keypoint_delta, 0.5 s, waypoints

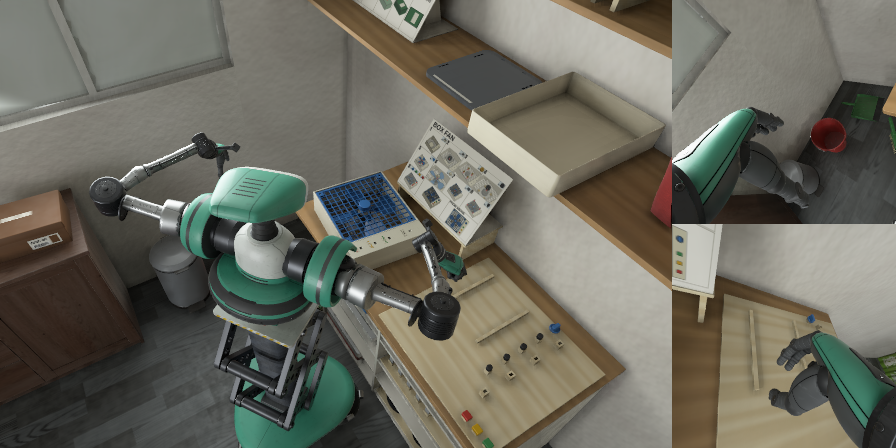R 377 1330 958, 0 100 1, 100 0 -5, 36, tips 15 22 124, 24 72 125, 6 72 125, -10 40 66, -21 39 59. L -426 1176 1338, 0 100 0, 0 0 -100, 96, tips 15 12 123, 21 -106 124, 4 -106 125, -13 -107 122, -28 -104 102. Base. Camera 2271, 0 74 67, 100 1 0

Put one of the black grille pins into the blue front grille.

R600501357515500527486500471t499502500i500498500m500498500r500501500l500500500 L500500500 B500500500
